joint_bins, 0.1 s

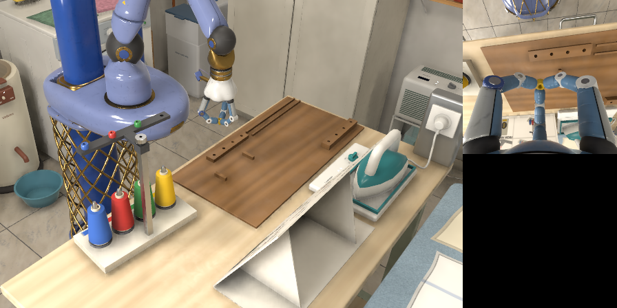R joints -44 14 -43 126 14 44 -61, 405 28 136, 1 1 -100, 61 79 1, 10, tips 0 -13 132, 12 8 132, -10 6 132. Torso joints 594. Base. Camera 1142 -930 916, -47 65 -59, 79 61 4

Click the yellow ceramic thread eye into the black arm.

134 123 124 122 122 137 123 0 128 128 128 128 128 128 128 128 128 128 128 128 128
